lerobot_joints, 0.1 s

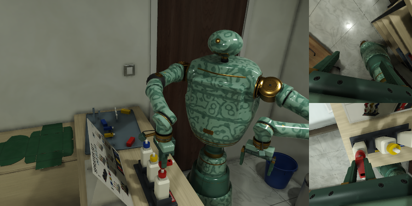R joints 100 0 -108 49 136 -97 112, 573 -24 1068, 0 0 -100, -58 -82 0, 19. L joints 46 74 -61 144 103 -108 101, 270 282 991, 0 0 -100, 0 -100 0, 110. Torso joints 409. Base. Camera 1215 376 1694, -74 -52 -42, -58 82 1
{"right_j1.pos": 100.2, "right_j2.pos": 0.0, "right_j3.pos": -107.7, "right_j4.pos": 49.2, "right_j5.pos": 135.8, "right_j6.pos": -97.0, "right_j7.pos": 111.8, "right_grip.pos": 17, "left_j1.pos": 45.6, "left_j2.pos": 74.1, "left_j3.pos": -61.1, "left_j4.pos": 143.5, "left_j5.pos": 102.8, "left_j6.pos": -107.9, "left_j7.pos": 100.8, "left_grip.pos": 100, "t1.pos": 408.6, "forward.pos": 0.0, "left.pos": 0.0, "turn_left.pos": 0.0}

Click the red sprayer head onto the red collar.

{"right_j1.pos": 99.7, "right_j2.pos": -0.2, "right_j3.pos": -107.8, "right_j4.pos": 48.9, "right_j5.pos": 135.2, "right_j6.pos": -96.5, "right_j7.pos": 111.5, "right_grip.pos": 0, "left_j1.pos": 45.6, "left_j2.pos": 74.1, "left_j3.pos": -61.1, "left_j4.pos": 143.5, "left_j5.pos": 102.8, "left_j6.pos": -107.9, "left_j7.pos": 100.9, "left_grip.pos": 100, "t1.pos": 408.6, "forward.pos": 0.1, "left.pos": 0.1, "turn_left.pos": 0.0}
